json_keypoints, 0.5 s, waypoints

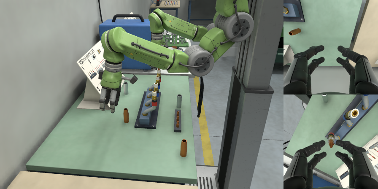R 324 -173 187, 0 0 -100, 78 63 0, 26, tips 18 -21 146, 18 21 146, -18 21 147, -18 -20 146. L 470 305 200, 17 0 -99, 0 100 0, 34, tips 18 25 147, 18 -25 146, -18 -25 146, -18 25 146. Base. Camera 230 1089 652, 13 -88 -45, -99 -13 -3
{"right": {"points": [324.4, -172.5, 306.7, 306.2, -187.6, 186.8, 342.1, -158.3, 186.6], "thumb": [18.3, -21.3, 146.4], "index": [18.4, 21.2, 146.2], "middle": [-18.4, 20.5, 146.6], "ring": [-18.4, -20.5, 146.4]}, "left": {"points": [449.7, 305.8, 318.6, 469.8, 332.6, 200.2, 469.6, 278.2, 200.4], "thumb": [18.3, 25.2, 146.6], "index": [18.4, -25.2, 146.3], "middle": [-18.4, -25.0, 146.3], "ring": [-18.4, 24.8, 146.4]}, "base": [0.0, 0.0, 0.000]}

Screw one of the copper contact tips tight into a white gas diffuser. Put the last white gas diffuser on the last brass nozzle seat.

{"right": {"points": [332.1, -164.5, 307.5, 327.2, -187.5, 187.6, 336.6, -141.8, 187.5], "thumb": [18.3, -20.2, 146.0], "index": [18.4, 21.2, 146.3], "middle": [-18.4, 20.0, 146.2], "ring": [-18.4, -20.8, 146.5]}, "left": {"points": [449.4, 305.7, 317.7, 469.5, 332.5, 199.3, 469.4, 278.2, 199.4], "thumb": [18.3, 24.8, 146.5], "index": [18.4, -25.1, 146.3], "middle": [-18.4, -24.2, 146.2], "ring": [-18.4, 24.3, 146.3]}, "base": [-0.2, -0.2, 0.000]}
